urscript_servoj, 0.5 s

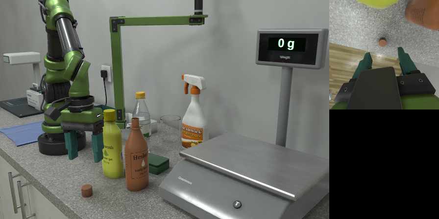R joints -33 17 -4 112 -13 57 -150, 336 188 113, 3 2 -100, 30 95 3, 65. Camera 1061 417 429, -96 -3 -26, -3 100 -2
servoj([-0.5683, 0.2980, -0.0699, 1.9552, -0.2318, 0.9915, -2.6205])
rq_move(78)

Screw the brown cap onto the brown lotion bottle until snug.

servoj([-0.5507, 0.3795, -0.0625, 1.9359, -0.2272, 0.9697, -2.6383])
